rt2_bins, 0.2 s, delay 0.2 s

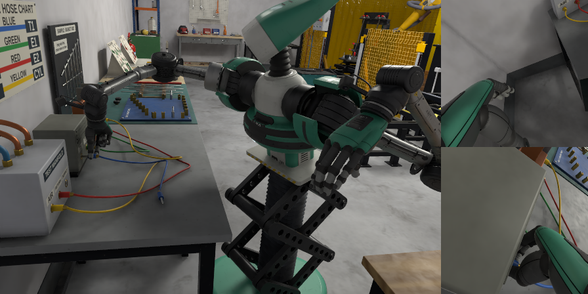R 588 -326 56, 21 21 -95, -41 -87 -28, 10, tips 16 33 125, 23 57 126, 6 57 125, -10 43 56, -22 42 51. L 261 402 233, 0 0 -100, -100 0 0, 96, tips 15 12 123, 21 -106 124, 4 -106 125, -13 -107 122, -28 -104 102. Base. Camera 775 761 520, -51 -78 -38, -85 53 5

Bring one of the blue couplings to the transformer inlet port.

0 130 127 128 128 128 128 255 128 128 128 128 128 128 128 128 128 128 128 128 128 128 128 128 128 128 128 128 128 0 128 128 128 128 128 128 128 128 128 128 128 128 128 128 128 128 128 128
